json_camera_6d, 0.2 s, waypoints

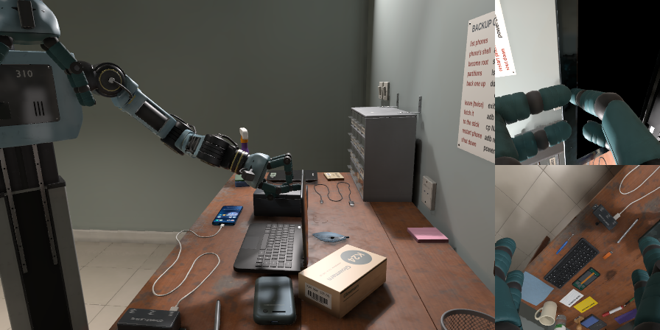R -304 -94 505, 4 97 22, 81 -16 56, 112, tips 19 -66 131, 19 66 131, -19 66 131, -19 -66 131. L 117 52 856, 92 40 -7, -37 89 27, 0, tips 1 -2 132, 19 -13 105, -19 -13 106, -19 13 106. Camera 416, -4 -97 -22
{"right": {"position": [-0.304, -0.094, 0.505], "rotation": [-0.582, -0.157, 0.798, 0.812, -0.164, 0.561], "gripper": 0.112, "thumb": [0.019, -0.066, 0.131], "index": [0.019, 0.066, 0.131], "middle": [-0.019, 0.066, 0.131], "ring": [-0.019, -0.066, 0.131]}, "left": {"position": [0.117, 0.052, 0.856], "rotation": [-0.167, 0.226, -0.960, -0.367, 0.889, 0.273], "gripper": 0.000, "thumb": [0.001, -0.002, 0.132], "index": [0.019, -0.013, 0.105], "middle": [-0.019, -0.013, 0.106], "ring": [-0.019, 0.013, 0.106]}}

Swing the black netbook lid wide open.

{"right": {"position": [-0.304, -0.094, 0.505], "rotation": [-0.582, -0.156, 0.798, 0.812, -0.164, 0.560], "gripper": 0.112, "thumb": [0.019, -0.066, 0.131], "index": [0.019, 0.066, 0.131], "middle": [-0.019, 0.066, 0.131], "ring": [-0.019, -0.066, 0.131]}, "left": {"position": [0.132, 0.053, 0.853], "rotation": [-0.167, 0.228, -0.959, -0.408, 0.870, 0.277], "gripper": 0.000, "thumb": [0.001, -0.001, 0.132], "index": [0.019, -0.013, 0.106], "middle": [-0.019, -0.013, 0.105], "ring": [-0.019, 0.013, 0.106]}}
